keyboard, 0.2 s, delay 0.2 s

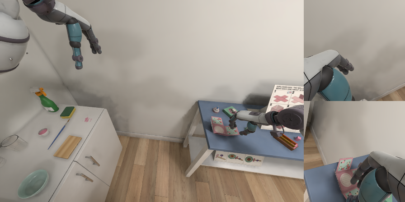R 493 558 352, 8 100 -1, -46 5 89, 28, tips 21 34 153, 30 82 154, 6 82 154. L -246 172 436, 0 100 0, -9 0 -100, 119, tips 21 14 152, 30 -130 154, 6 -130 154. Base. Camera 667, 0 69 73, 100 0 0

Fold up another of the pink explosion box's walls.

R> d15 f8 w9 i4 q11 j8
